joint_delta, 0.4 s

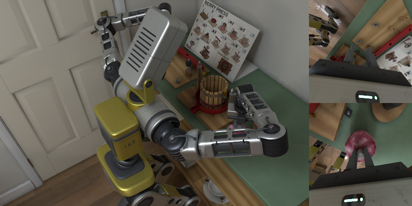R joints 109 44 -114 115 -81 75 23, 394 -166 110, -1 0 -100, 69 -72 0, 20. L joints 122 74 -106 109 -77 101 -25, 380 359 221, 0 0 -100, 87 50 0, 32. Torso joints 330. Base. Camera -283 -771 1198, 31 62 -72, 85 -52 -9

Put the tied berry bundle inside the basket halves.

R545501517497548533489480 L500501500501499499500500 B500500500
